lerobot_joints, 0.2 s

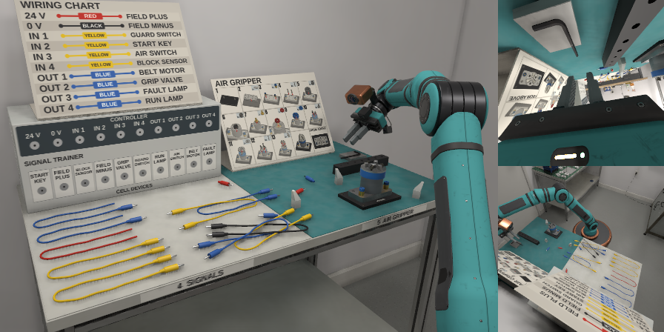R joints 15 34 68 42 109 -124, 883 -80 77, -28 74 -62, -93 -36 0, 22. Base. Camera -397 497 485, 92 -17 -35, -17 -98 2
{"j1.pos": 15.4, "j2.pos": 33.6, "j3.pos": 68.2, "j4.pos": 42.1, "j5.pos": 109.0, "j6.pos": -123.6, "grip.pos": 20, "forward.pos": 0.0, "left.pos": 0.0, "turn_left.pos": 0.0}

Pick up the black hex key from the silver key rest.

{"j1.pos": 15.4, "j2.pos": 33.9, "j3.pos": 68.6, "j4.pos": 42.0, "j5.pos": 108.6, "j6.pos": -123.9, "grip.pos": 20, "forward.pos": 0.0, "left.pos": 0.0, "turn_left.pos": 0.0}
